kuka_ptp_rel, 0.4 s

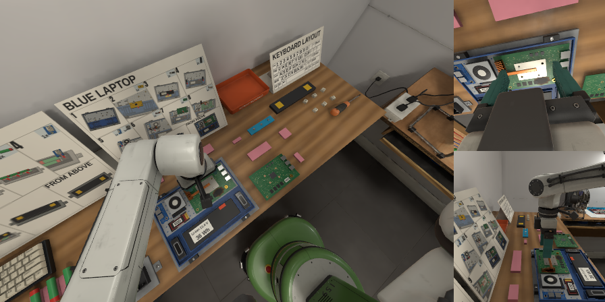R joints -90 80 112 117 -71 -76 -32, 620 171 77, 0 0 -100, 0 -100 0, 84. Torso joints 493. Base. Head -35 68. Camera 489 162 569, 31 -22 -93, -57 -82 0

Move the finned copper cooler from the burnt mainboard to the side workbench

PTP_REL {A1 0.12, A2 -1.47, A3 1.45, A4 -1.41, A5 1.71, A6 0.95, A7 0.45}
